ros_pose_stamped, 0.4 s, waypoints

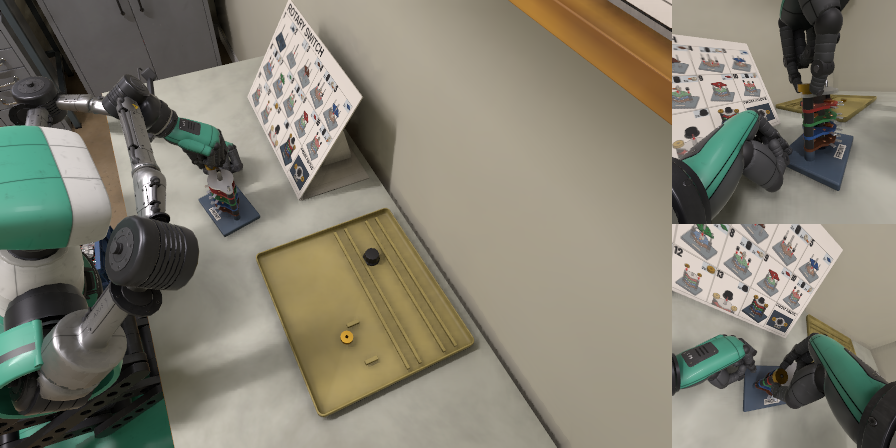R 486 106 127, 0 0 -100, 94 -33 0, 13, tips 16 27 124, 16 65 125, 7 44 65, -10 42 58, -22 41 53. L 517 126 22, 6 -74 -67, -78 38 -49, 0, tips 21 -44 80, 17 -48 125, 6 -43 74, -10 -40 67, -22 -39 60. Base. Camera 432 -577 806, 27 51 -82, 89 -45 2
right_pose: {position: {x: 0.4862, y: 0.1062, z: 0.1270}, orientation: {x: -0.815, y: -0.580, z: -0.001, w: 0.001}}
right_gripper: {position: 0.0128}
right_thumb: {thumb_x: 0.0159, thumb_y: 0.0267, thumb_z: 0.1241}
right_index: {index_x: 0.0157, index_y: 0.0647, index_z: 0.1245}
right_middle: {middle_x: 0.0067, middle_y: 0.0444, middle_z: 0.0652}
right_ring: {ring_x: -0.0105, ring_y: 0.0420, ring_z: 0.0581}
right_little: {little_x: -0.0217, little_y: 0.0409, little_z: 0.0528}
left_pose: {position: {x: 0.5168, y: 0.1263, z: 0.0224}, orientation: {x: 0.408, y: -0.818, z: 0.377, w: 0.151}}
left_gripper: {position: 0.0000}
left_thumb: {thumb_x: 0.0211, thumb_y: -0.0441, thumb_z: 0.0802}
left_index: {index_x: 0.0172, index_y: -0.0478, index_z: 0.1245}
left_middle: {middle_x: 0.0060, middle_y: -0.0435, middle_z: 0.0744}
left_ring: {ring_x: -0.0098, ring_y: -0.0403, ring_z: 0.0665}
left_little: {little_x: -0.0224, little_y: -0.0390, little_z: 0.0600}
base: {forward: 0.0000, left: 0.0000, turn_left: 0.000}

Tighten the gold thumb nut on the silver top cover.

right_pose: {position: {x: 0.4868, y: 0.1050, z: 0.1267}, orientation: {x: -0.806, y: -0.592, z: -0.001, w: 0.001}}
right_gripper: {position: 0.0095}
right_thumb: {thumb_x: 0.0151, thumb_y: 0.0282, thumb_z: 0.1242}
right_index: {index_x: 0.0148, index_y: 0.0659, index_z: 0.1248}
right_middle: {middle_x: 0.0057, middle_y: 0.0432, middle_z: 0.0744}
right_ring: {ring_x: -0.0100, ring_y: 0.0406, ring_z: 0.0650}
right_little: {little_x: -0.0212, little_y: 0.0391, little_z: 0.0597}
left_pose: {position: {x: 0.5169, y: 0.1254, z: 0.0178}, orientation: {x: 0.408, y: -0.819, z: 0.374, w: 0.152}}
left_thumb: {thumb_x: 0.0211, thumb_y: -0.0438, thumb_z: 0.0810}
left_index: {index_x: 0.0172, index_y: -0.0443, index_z: 0.1233}
left_middle: {middle_x: 0.0060, middle_y: -0.0435, middle_z: 0.0743}
left_ring: {ring_x: -0.0095, ring_y: -0.0402, ring_z: 0.0663}
left_little: {little_x: -0.0224, little_y: -0.0390, little_z: 0.0599}
base: {forward: 0.0001, left: 0.0000, turn_left: 0.000}
